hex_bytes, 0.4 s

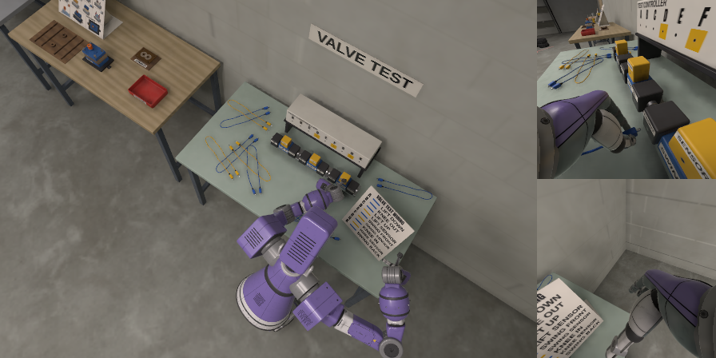R 607 1814 386, -8 84 53, 84 34 -42, 71, tips 16 -12 123, 15 105 124, 6 44 75, -10 40 66. L 384 2135 921, 35 89 29, 82 -14 -56, 2, tips 17 -35 124, 16 -59 125, 7 -45 63, -11 -43 55. Base. Camera 2198, 2 91 41, 100 -2 0

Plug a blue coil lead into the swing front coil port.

8008008008008008004228008008008008008008008008008008008008658178247CC715868FEB7F4807803800800800800800800800800800800800800
